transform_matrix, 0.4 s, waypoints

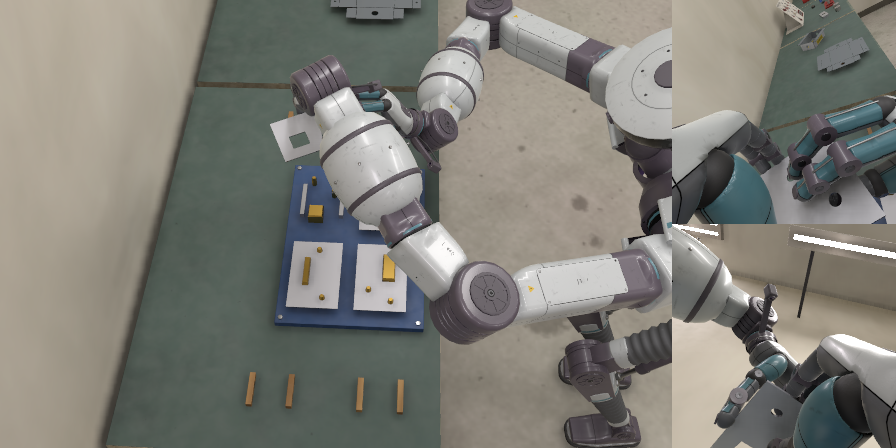R 769 -30 1174, 93 38 2, -1 -2 100, 25, tips 21 35 153, 30 80 155, 6 81 155. L 810 -20 1175, 0 0 -100, -41 91 0, 106, tips 22 6 153, 30 -120 154, 6 -121 154. Base. Camera 652 1089 2342, 7 -60 -80, -100 -7 -4
right matrix: -0.378 -0.014 0.926 0.769 0.926 -0.025 0.378 -0.030 0.018 1.000 0.022 1.174; gripper: 0.025; thumb: 0.021 0.035 0.153; index: 0.030 0.080 0.155; middle: 0.006 0.081 0.155
left matrix: -0.914 -0.405 -0.002 0.810 -0.405 0.914 -0.003 -0.020 0.003 -0.002 -1.000 1.175; gripper: 0.106; thumb: 0.022 0.006 0.153; index: 0.030 -0.120 0.154; middle: 0.006 -0.121 0.154
base: 0.000 0.000 0.000

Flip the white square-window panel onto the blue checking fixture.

right matrix: -0.379 -0.013 0.925 0.773 0.925 -0.025 0.378 -0.028 0.018 1.000 0.021 1.173; gripper: 0.016; thumb: 0.021 0.040 0.153; index: 0.030 0.076 0.154; middle: 0.006 0.077 0.154
left matrix: -0.914 -0.407 -0.003 0.810 -0.407 0.914 -0.003 -0.020 0.004 -0.001 -1.000 1.176; gripper: 0.092; thumb: 0.022 0.000 0.154; index: 0.029 -0.116 0.155; middle: 0.006 -0.120 0.155
